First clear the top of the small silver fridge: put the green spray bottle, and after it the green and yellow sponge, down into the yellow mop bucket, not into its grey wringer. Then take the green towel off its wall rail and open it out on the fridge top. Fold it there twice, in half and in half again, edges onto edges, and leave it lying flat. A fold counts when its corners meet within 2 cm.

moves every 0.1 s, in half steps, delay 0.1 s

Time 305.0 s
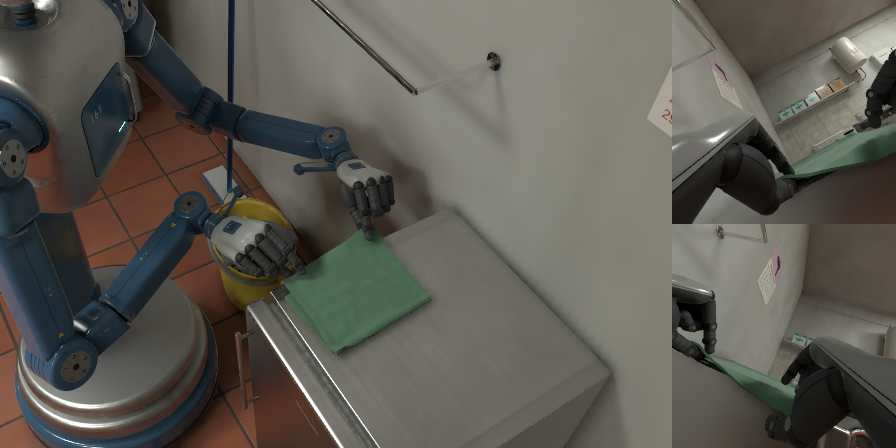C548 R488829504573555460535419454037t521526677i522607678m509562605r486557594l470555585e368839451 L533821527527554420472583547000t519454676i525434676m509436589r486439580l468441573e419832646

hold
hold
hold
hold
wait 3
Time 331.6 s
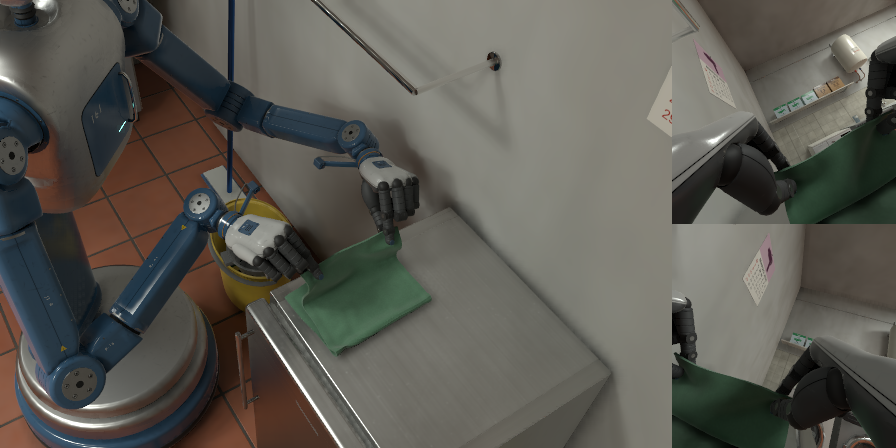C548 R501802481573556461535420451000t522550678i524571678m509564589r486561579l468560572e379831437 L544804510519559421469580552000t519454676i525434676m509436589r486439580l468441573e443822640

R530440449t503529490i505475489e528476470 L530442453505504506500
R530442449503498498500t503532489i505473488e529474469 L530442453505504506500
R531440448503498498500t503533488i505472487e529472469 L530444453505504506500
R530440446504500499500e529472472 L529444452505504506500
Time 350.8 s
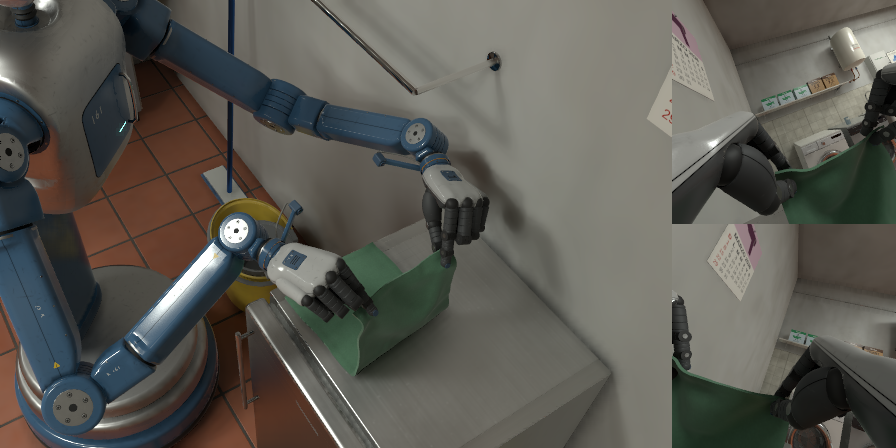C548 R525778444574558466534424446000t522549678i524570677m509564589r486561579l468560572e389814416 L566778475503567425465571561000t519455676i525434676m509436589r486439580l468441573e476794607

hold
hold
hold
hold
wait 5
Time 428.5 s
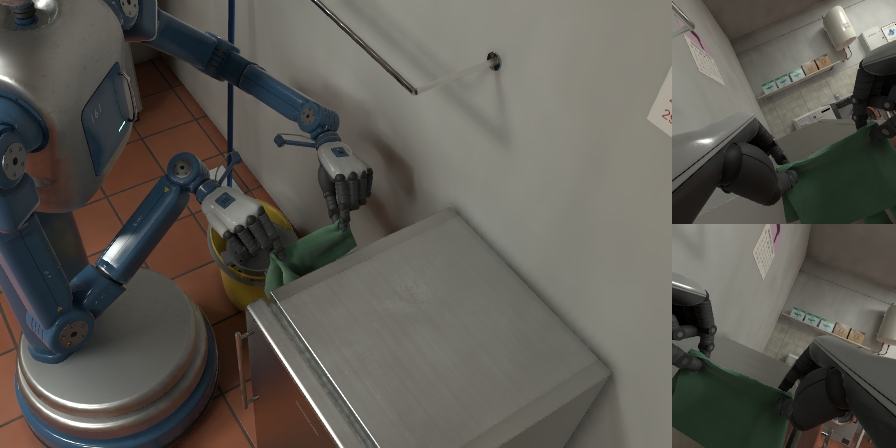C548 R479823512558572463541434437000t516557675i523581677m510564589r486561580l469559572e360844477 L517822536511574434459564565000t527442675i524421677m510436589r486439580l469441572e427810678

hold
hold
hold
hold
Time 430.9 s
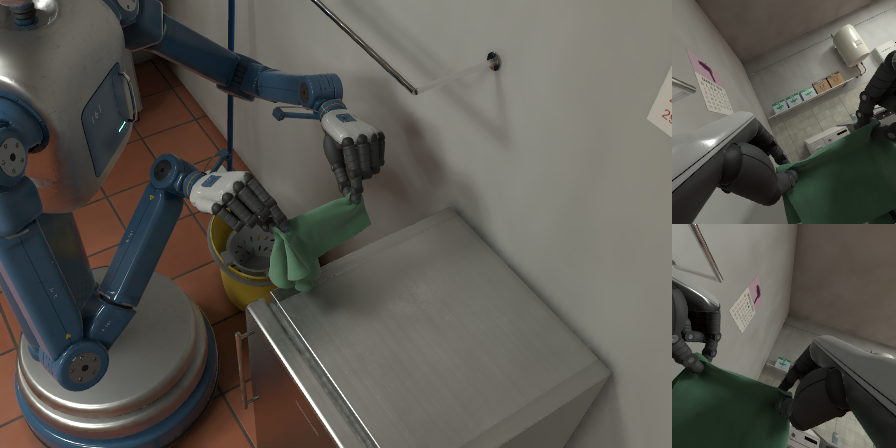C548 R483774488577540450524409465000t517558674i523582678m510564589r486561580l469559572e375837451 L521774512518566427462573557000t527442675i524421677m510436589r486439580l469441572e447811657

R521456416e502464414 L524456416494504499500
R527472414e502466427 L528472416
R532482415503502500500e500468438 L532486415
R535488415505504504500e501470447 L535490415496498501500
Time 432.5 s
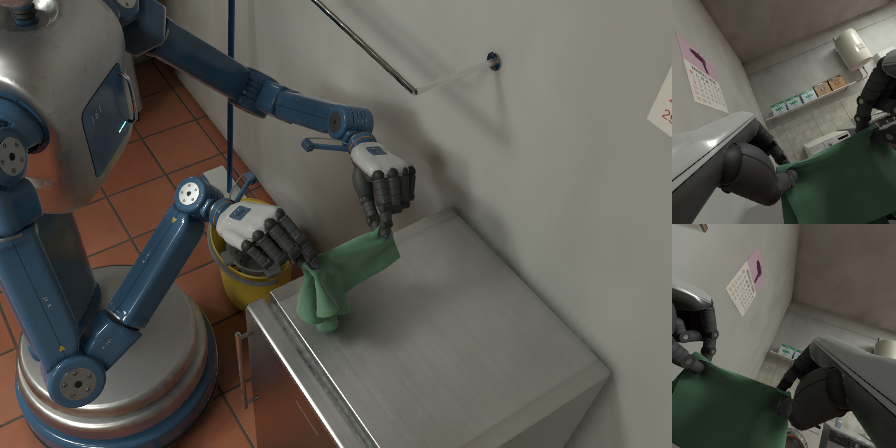C548 R498781473573550453530415456000t518557675i525581678m510564589r486561580l469559572e378832439 L535781497516563424463575555000t527442675i524421677m510436589r486439580l469441572e457810640

R502528558506498505500 L502530558501502502500
R504528556507498507500 L502530558
R504528556507500507500 L504530556
R504528556508500504500e514512554 L504530556501502502500
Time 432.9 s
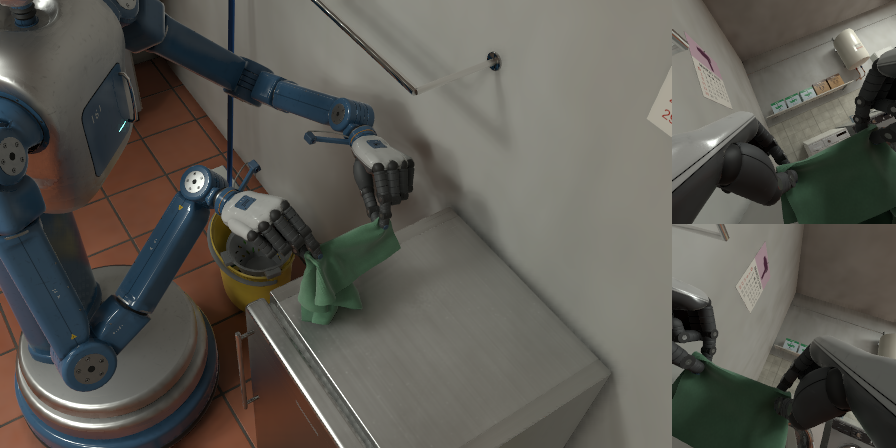C548 R499788485571555456533419452000t518557675i525581678m510564589r486561580l469559572e381836450 L536788509515564424463575555000t527442675i524421677m510436589r486439580l469441572e453810651

R504530556508500504500e512510548 L502530558
R504528554508500504500e510508547 L503528555
R502524550506498505500e508506546 L502526550503502500500
R500520542505498504500e507506537 L501522539
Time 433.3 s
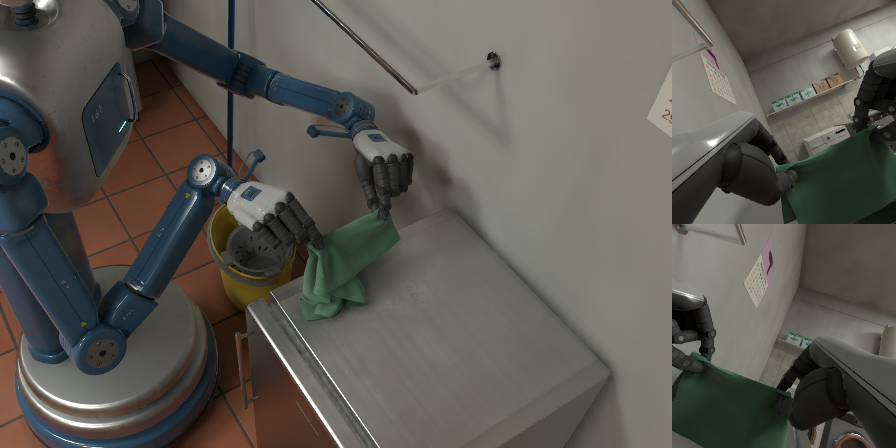C548 R500794497569559458535422448000t518557675i525581678m510564589r486561580l469559572e383838461 L537794521514564424463574556000t527442675i524421677m510436589r486439580l469441572e447810659

R499512523e505504521 L501512522
Re503500508 L499504506501500502500
R498498497501500502500
hold
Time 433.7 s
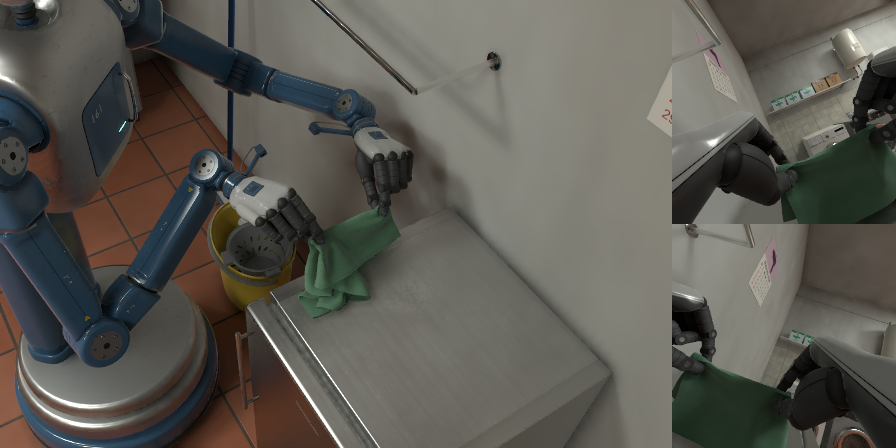C548 R500797501569560459536423447000t518557675i525581678m510564589r486561580l469559572e383839466 L538797525513565425462573557000t527442675i524421677m510436589r486439580l469441572e445810662

R497498500
hold
hold
hold
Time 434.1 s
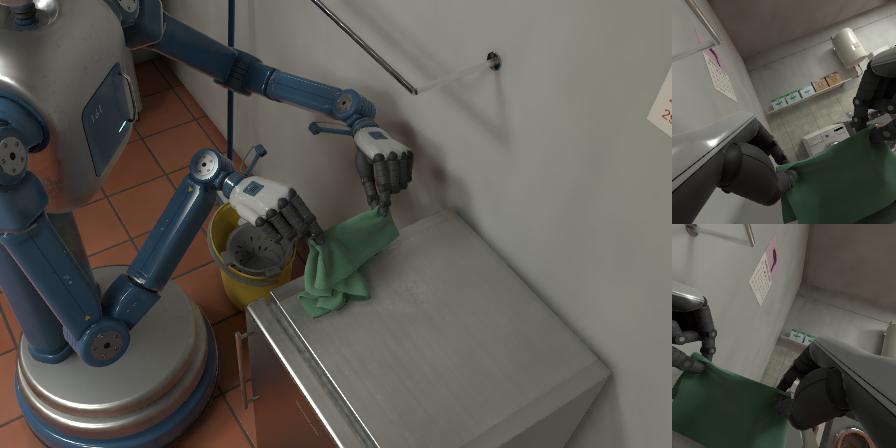C548 R500797501568561459536424447000t518557675i525581678m510564589r486561580l469559572e383839466 L538797525513565425462573557000t527442675i524421677m510436589r486439580l469441572e445810662

hold
hold
hold
hold
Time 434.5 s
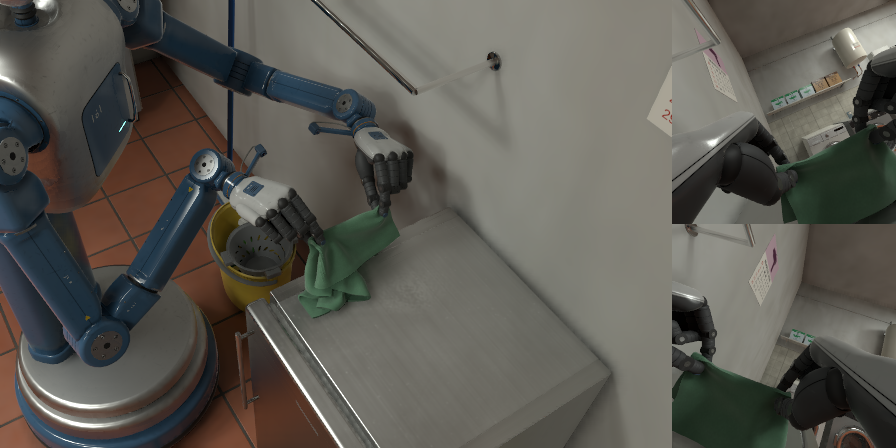C548 R500797501568561459536424447000t518557675i525581678m510564589r486561580l469559572e383839466 L538797525513565425462573557000t527442675i524421677m510436589r486439580l469441572e445810662

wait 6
R488500514500502500500 L488498514503500500500
R478502528500504500500 L478500528
R473504537499504498500 L473502537504500502500
R476510535497504500500 L475508533503502500500
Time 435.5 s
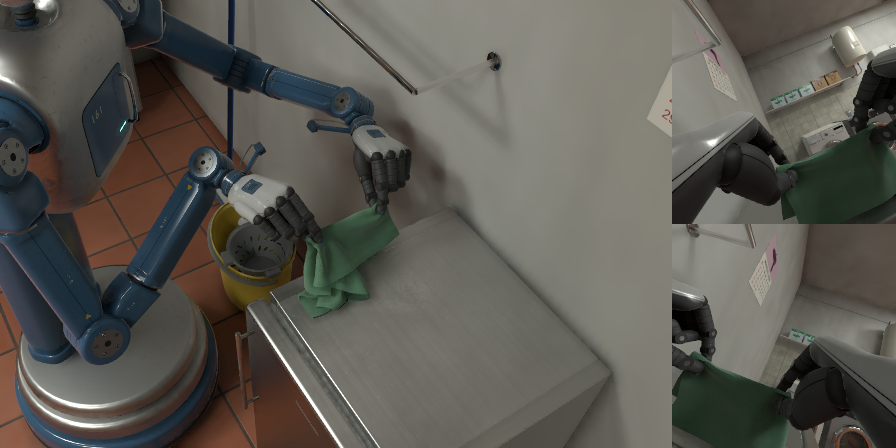C548 R498797504568561459536424446000t518557675i525581678m510564589r486561580l469559572e383840469 L536797528513566426462572558000t527442675i524421677m510436589r486439580l469441572e443809665

R485520521497502500500 L484516519
R495528504496502498500e494500492 L494528505499502498500
R503530488495502496500 L502528489495500496500
R509524481495502496500 L508524480491500494500
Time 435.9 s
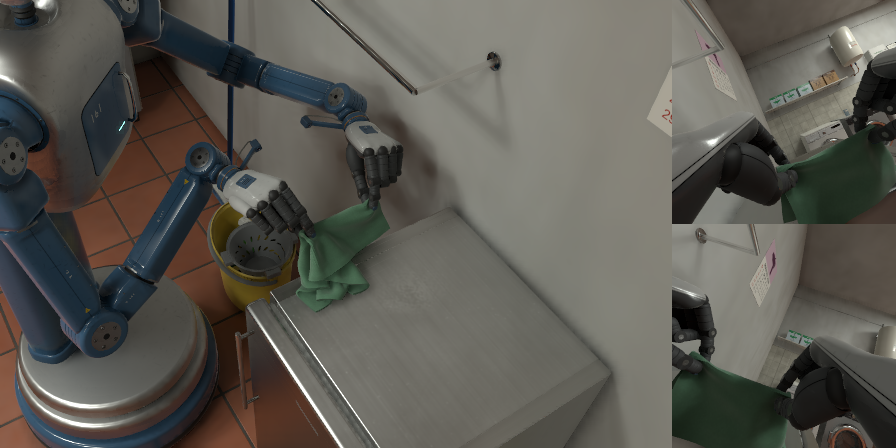C548 R495801509568559456534422447000t518557675i525581678m510564589r486561580l469559572e380840472 L533801533513566426463572558000t527442675i524421677m510436589r486439580l469441572e439810668

R512514476494500499500 L511514475490498493500
R515508472494500499500 L513510473491498491500
R516506471494500499500 L513508471491498491500
R516508471495502496500 L516508471491498491500
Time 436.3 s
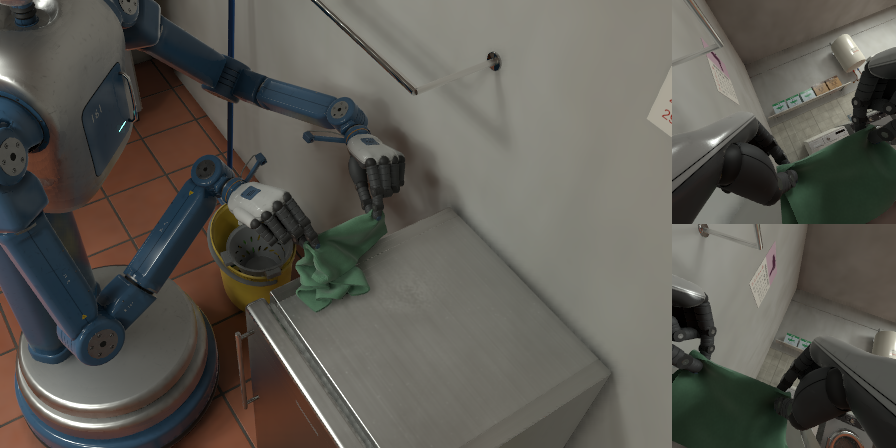C548 R498805504568556453532419450000t518557675i525581678m510564589r486561580l469559572e380840467 L535805528516561422466577553000t527442675i524421677m510436589r486439580l469441572e436817661

R516508471 L516508471493498493500
R516510471498500497500 L515510472493498493500
R515508472496498498500e505492469 L512510472494498495500
R511508475e506492471 L511508475494498495500
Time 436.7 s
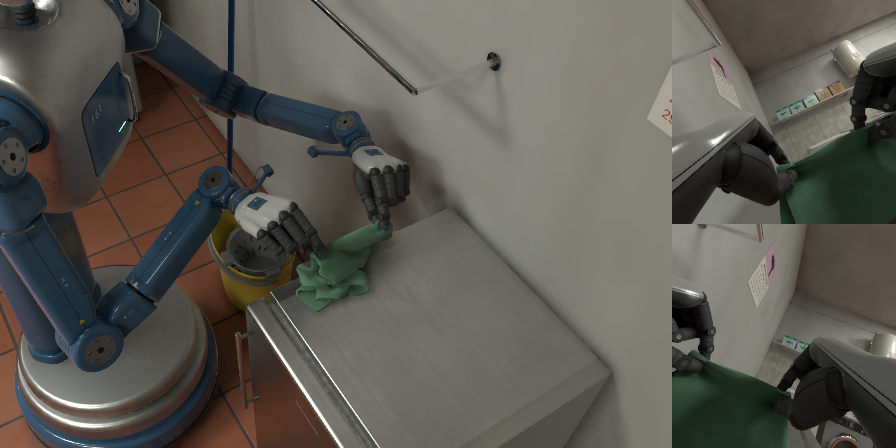C548 R502807498569553451530417452000t518557675i525581678m510564589r486561580l469559572e380839463 L539807522520555419469582548000t527442675i524421677m510436589r486439580l469441572e435822651

R505504484499500498500 L508502484
L501500494499498498500
L497498500
hold
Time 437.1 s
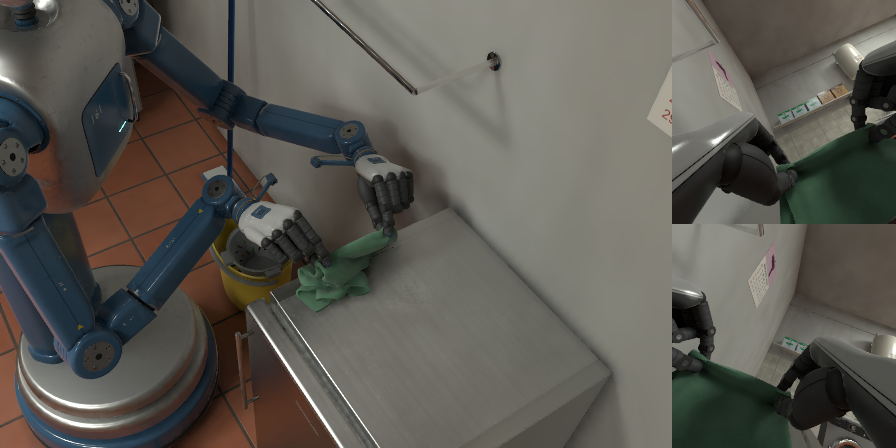C548 R504808495569552450530416454000t518557675i525581678m510564589r486561580l469559572e380838459 L541808519522553418471584546000t527442675i524421677m510436589r486439580l469441572e435825645

hold
R497502490505500504500 L497504490508500504500
R496506481510500507500 L496510481513502508500
R494508477514500509500 L495512476517502510500
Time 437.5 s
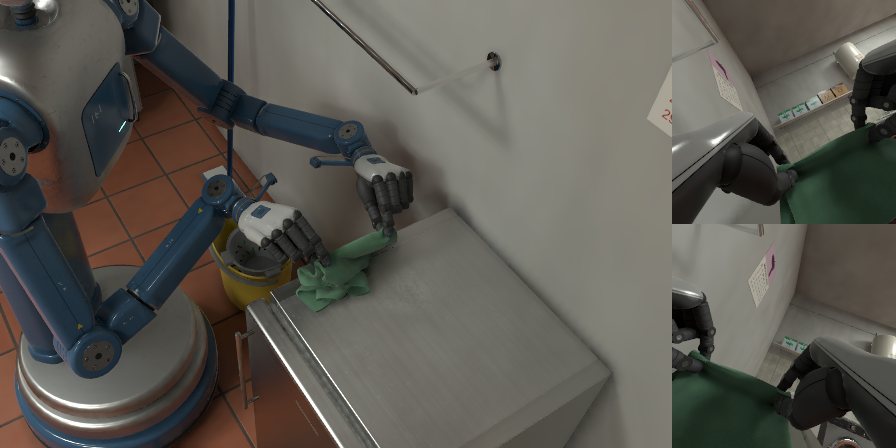C548 R504808495569552450530417454000t518557675i525581678m510564589r486561580l469559572e380838459 L541808519522553418470584546000t527442675i524421677m510436589r486439580l469441572e435824646

R492510476515500511500 L495516476518500512500
R492510476517500513500 L495514476519500513500
R493510473518502512500t506524491 L495516476521502515500
R493510473521502512500 L494516475523502515500
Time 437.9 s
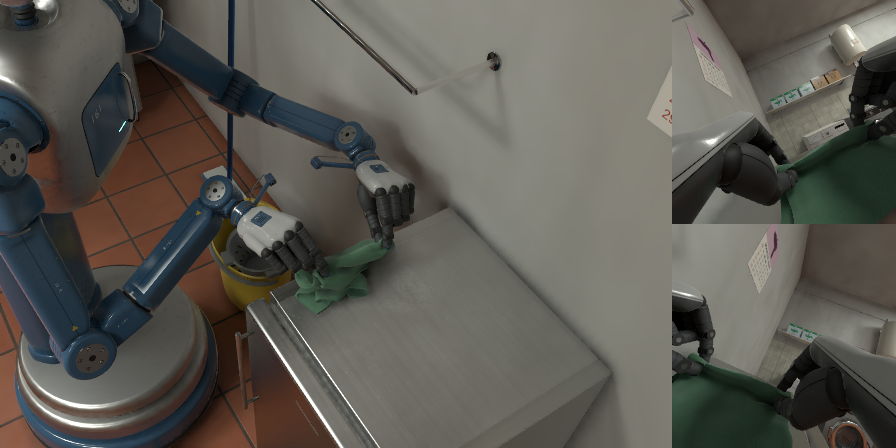C548 R503812490564563457536425444000t518556675i525581678m510564589r486561580l469559572e378839459 L540813514515565426463574557000t527442675i524421677m510436589r486439580l469441572e444817650

R494512475523500515500 L494516475526500516500
R492510476523500515500e501500502 L494514475526500516500
R492510476522500516500 L492514476523500515500
R494508477519500513500i502475490 L495512479519500513500
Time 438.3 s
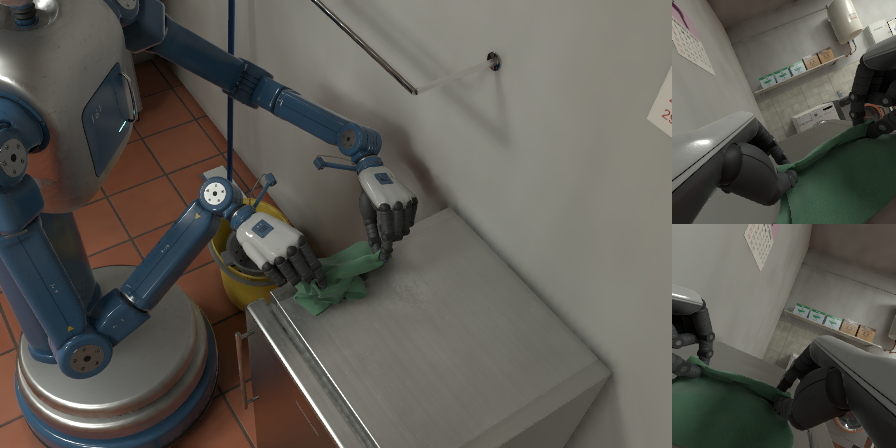C548 R502815486558575468543439433000t518556675i525580678m510564589r486561580l469559572e376839460 L539818509506578437456558568000t527442675i524421677m510436589r486439580l469441572e453810650

R494506482514500509500 L497508485516500508500
L497502492511500505500
Rt507526490
R497500500
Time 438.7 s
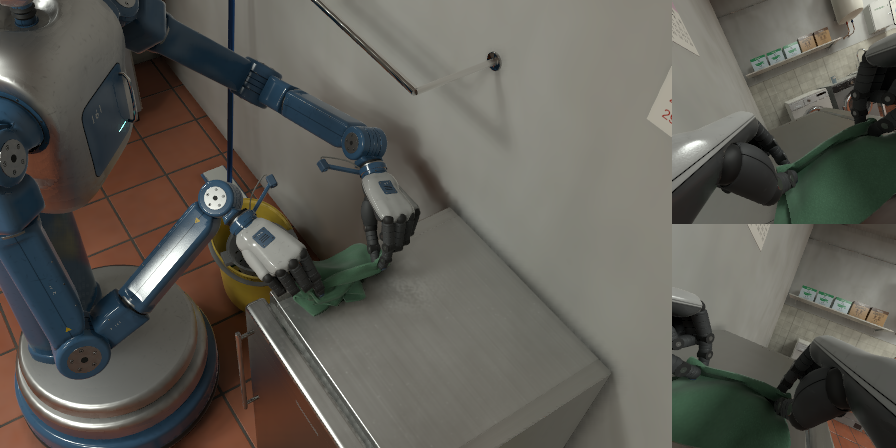C548 R501817483552582477547449428000t517555676i525579678m510564589r486561580l469559572e376839460 L538820507500584446452547574000t527443675i524421677m510436589r486439580l469441572e458807646

hold
hold
hold
R499498498501500502500
hold
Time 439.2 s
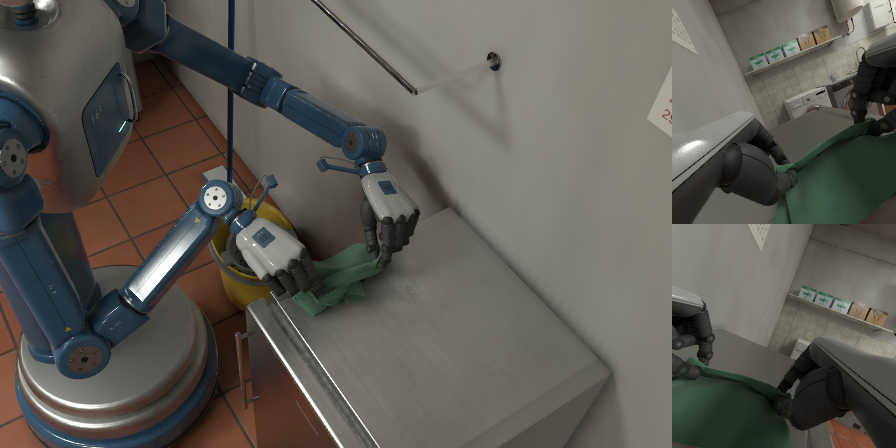C548 R501817483552582476547449428000t517555676i524579678m510564589r486561580l469559572e376840460 L538820507500585447452547574000t527443675i524421677m510436589r486439580l469441572e459807646

hold
R497500500
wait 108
R492498506 L495498506
R488498514 L489498513
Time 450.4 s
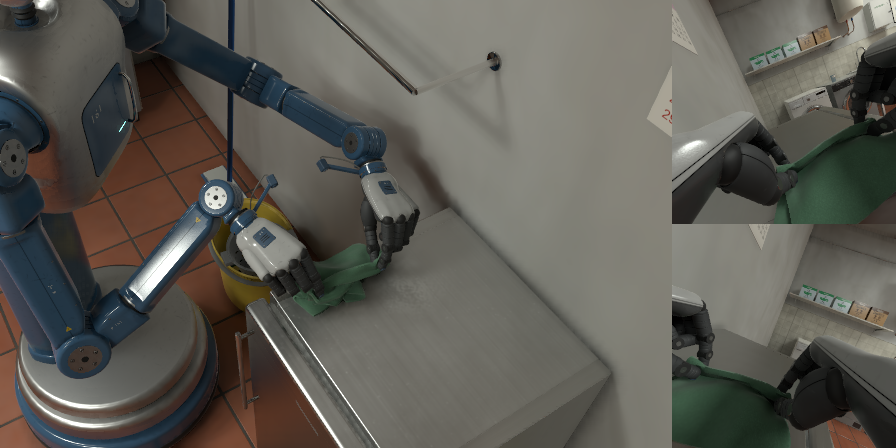C548 R501817483552582476547450428000t517555676i524579678m510564589r486561580l469559572e376840460 L538820507500585447452547574000t527443675i524421677m510436589r486439580l469441572e459807646

R486500518 L486498518
R487500517 L487498517
R493500510 L491498509
hold
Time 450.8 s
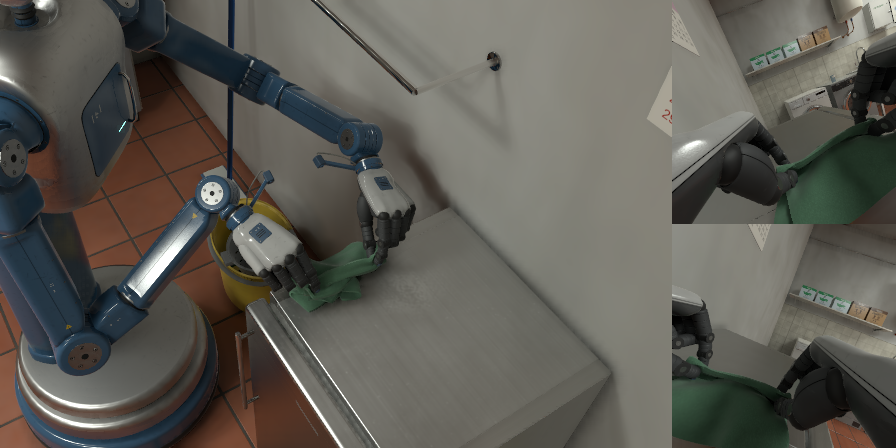C548 R498817486552582476547450428000t517555676i524579678m510564589r486561580l469559572e375840462 L536820510500585447452547574000t527443675i524421677m510436589r486439580l469441572e457807649

R499498498
hold
hold
hold
hold
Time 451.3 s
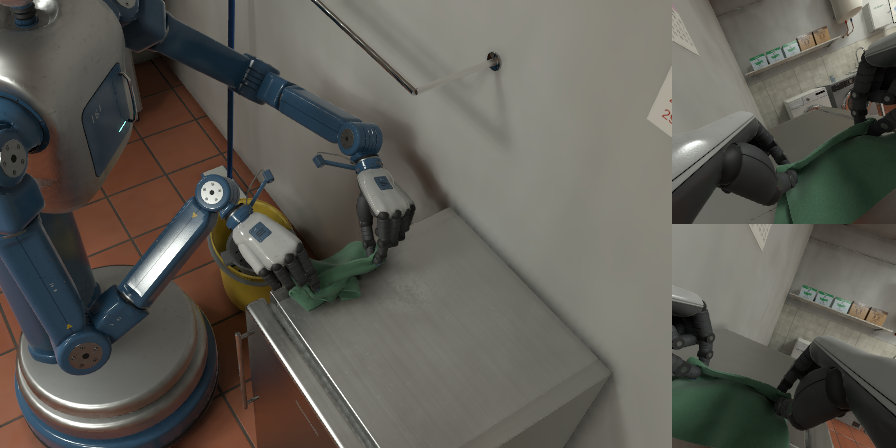C548 R498817486552582476547450428000t517555676i524579678m510564589r486561580l469559572e375840463 L536820510500585447452547574000t527443675i524421677m510436589r486439580l469441572e457807650

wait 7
R497498500t506523492i502478491l500500501 L497496500t497482493i502519492m500500501l500500501
R497494500t505508497i500492496m500500503r500498505l501498505 L497494500t496496497i500506497m500503504r500501502l502503503
R497492500t505489500i499510500m499498510l502496507 L498492501t495514501i498489501m499500508r500503509l501502506
R497492500499500498500t505481501i499517501m499498514r500497511l501497510 L498490501t495521502i498482502m499501514r500503512l501502507
R497492500t504480501i498518501 L497490500t496522502i498481502r500502510l500501505
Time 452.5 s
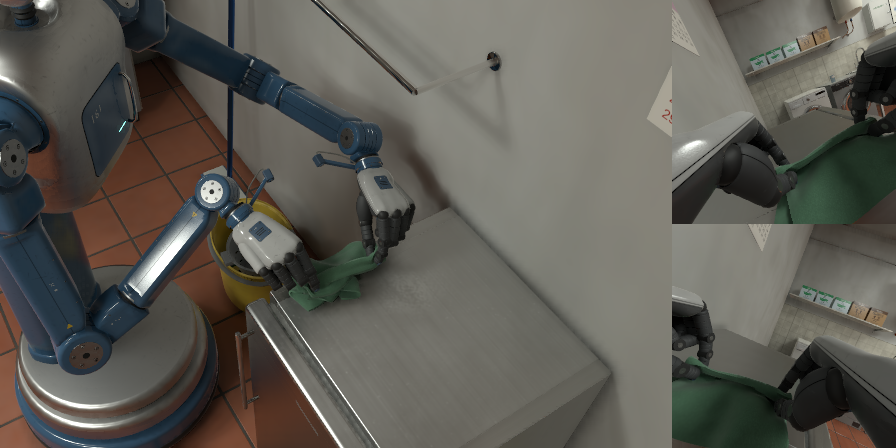C548 R498816486552582476547450428000t518553675i523582677m509563594r486559584l470557577e375840463 L536820510500585447452547574000t525445674i523419676m509438593r486441583l470443575e457806650

R497492500t502492501i499503500m500500506r500499506l500500505 L496492498t498504501i499498501r500501506
R497490500t501496501i499498500r500500503 L497490500t500499500i500502500m500500503l500500502
R497488500t500495501i499500500 L498486501t500501500i500500499l500500502
R497474500t500490500i500506500e519496499 L501468502t501507500i500493499l501500502
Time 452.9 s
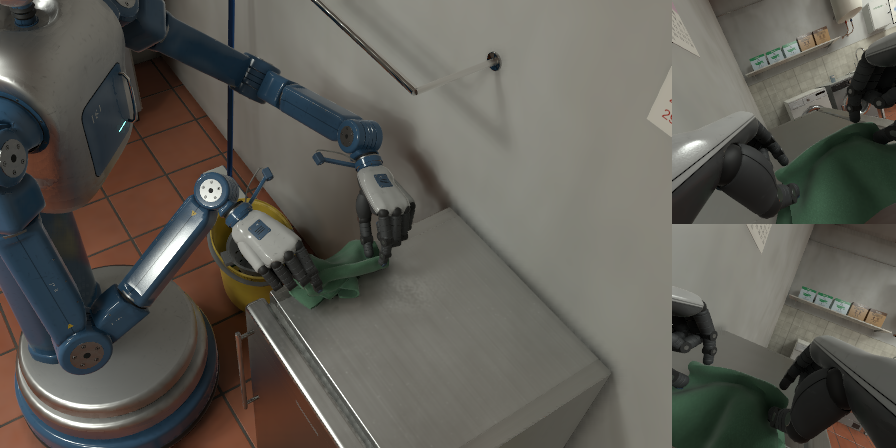C548 R498815486552582476547449428019t522538676i522595678m509562605r486557592l470556584e376840463 L536819510500585447452547575019t521462677i521405679m509438604r486443593l469444580e457806650

R497460502t500487500i500509500e528494502 L505450504t500501500i499499500l501500502
R496454515498500497500t500485499i500510500e533494511 L512432506t500501500i499498500l501500502
R498460531495500496500t499494500i499508500 L519428509499500498500t500503500i500497500
R499480557490498493500t499501500 L531430512496500495500t500508500i500492500l500501501
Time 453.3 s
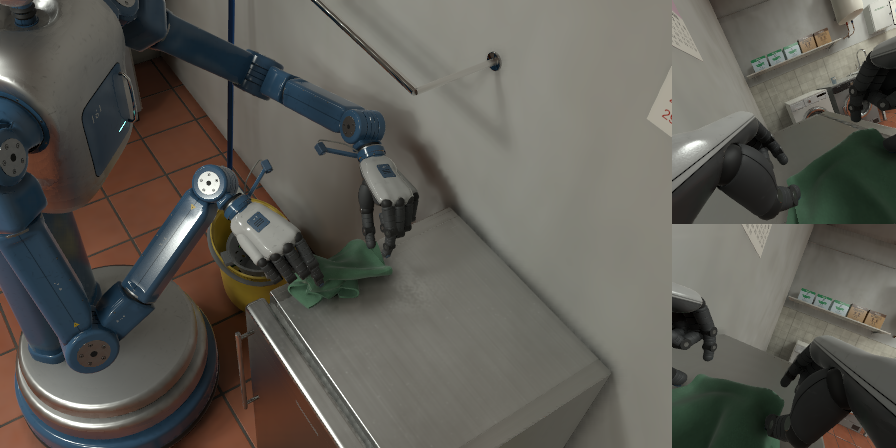C548 R498808487553581476546448428037t522524677i522603678m509562605r486557594l470556585e380839464 L537810511500585447452547574022t521464676i521403678m509438606r486443594l470444583e460803651

R501498580485498489500e516502533 L542438517494498492500t500511500i500490500
R502512595481498487500t500503500e513502535 L547444518495496489500t500511500i500489500
R503516596481496487500e513500535 L547444518495496489500
R508524593482496488500e513500535 L545448514495498489500
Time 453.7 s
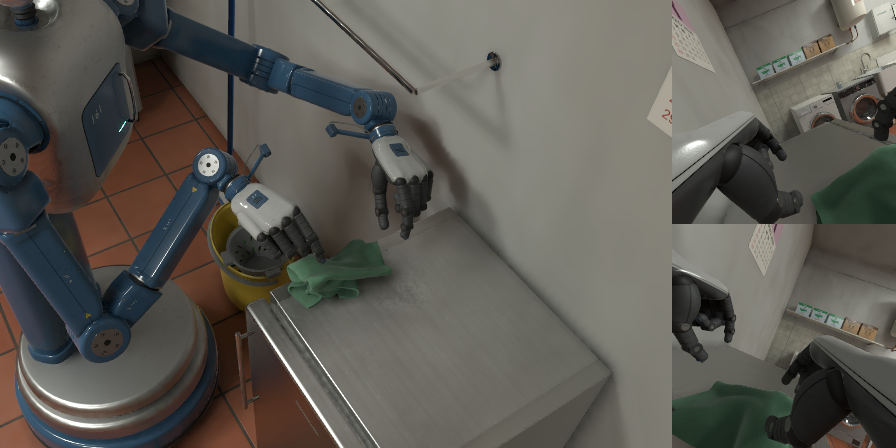C548 R499806502558575468543438434038t521525677i521607678m509562605r486557594l470556585e384840471 L546797514505583444454551572039t521475677i521392678m509438606r486443594l470445584e464798651

R514530588483496487500e515498534 L541454512494496492500
R526542580485496489500e518496529 L534462505494496492500
R536548570486494491500e520496525 L530470501496496491500
R541554564487494489500e525494524 L526474496496496491500
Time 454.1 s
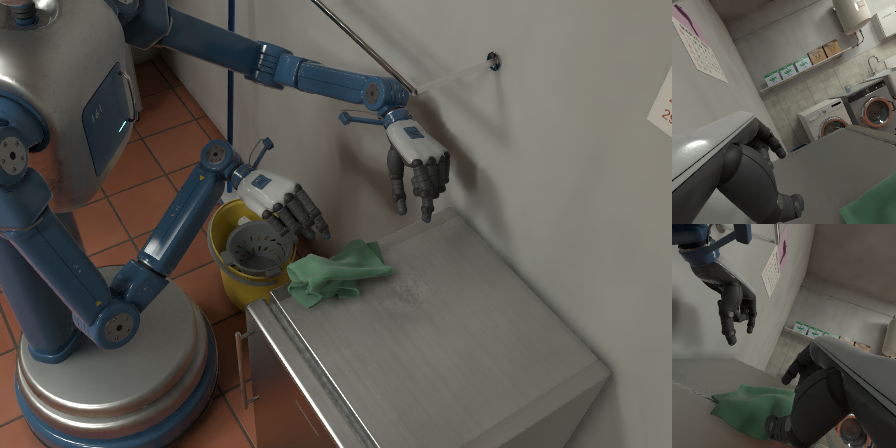C548 R502812520565565460538427444038t521526676i521607678m509562605r486557594l470556585e387839478 L555788517511580441455557569044t521479677i522388678m509438606r486443594l470445584e467795650

R541552560487494489500 L524476495497496492500
R534544547491494491500 L518480497497496492500
R525532534494496495500 L510486497
R512516516 L503492498
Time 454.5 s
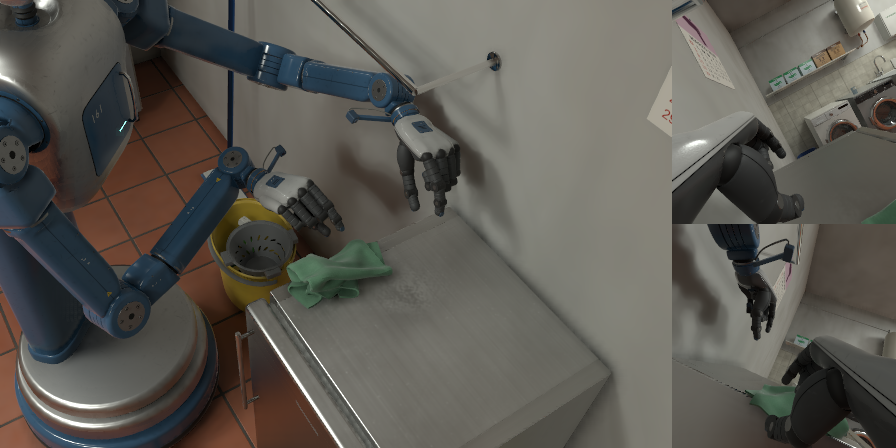C548 R511822532570556456534419453038t521526676i521607678m509562605r486557594l470556585e391838484 L561783516516578440457561567044t521479677i522388678m509438606r486443594l470445584e469794648

hold
hold
hold
R499500498500498500500
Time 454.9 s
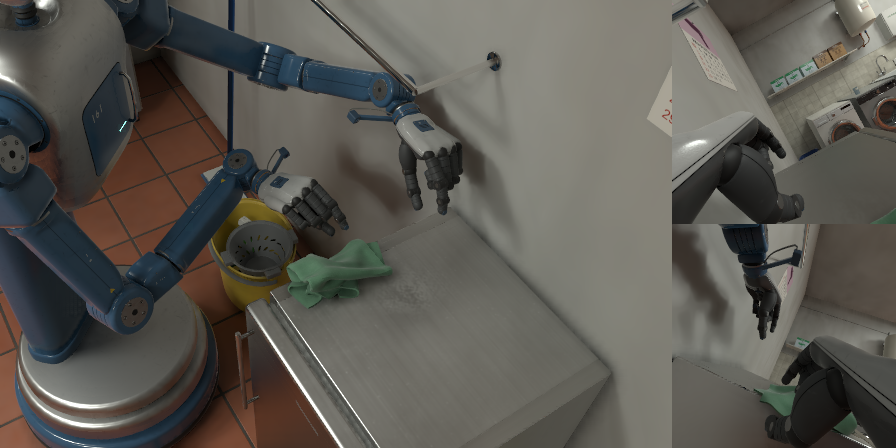C548 R513824534571554455534418454038t521526676i521607678m509562605r486557594l470556585e392838485 L561783516517578440457561567044t521479677i522388678m509438606r486443594l470445584e469794647

hold
R507500493
R520504483
R535510473
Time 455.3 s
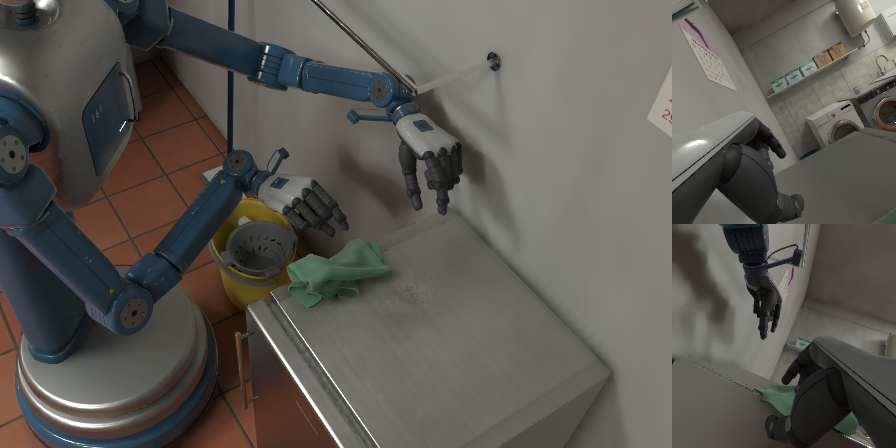C548 R513824534572554456534418454038t521526676i521607678m509562605r486557594l470556585e392838485 L561783516517578440457561566044t521479677i522388678m509438606r486443594l470445584e469794647

R541512468
R537508469e522492479
R526502471500498500500
R519498472
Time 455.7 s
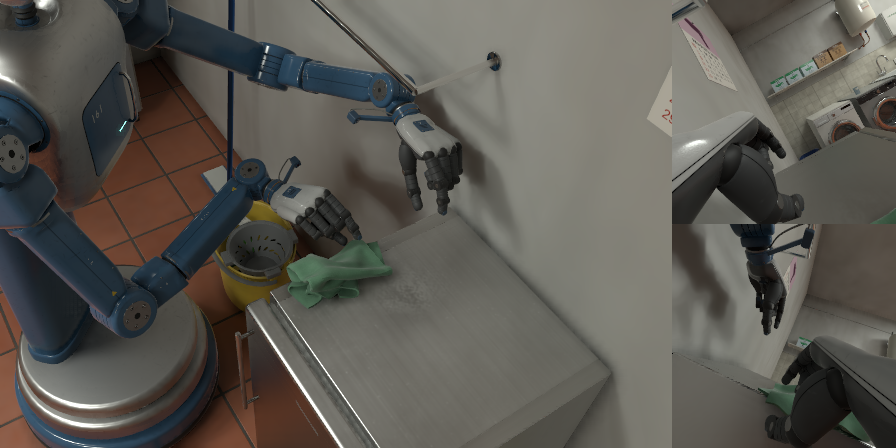C548 R520826529571554456534418454038t521526676i521607678m509562605r486557594l470556585e396836482 L562783516517578440457561566044t521479677i522388678m509438606r486443594l470445584e469794647

R516496471
R512492476
R507484483
R501478492
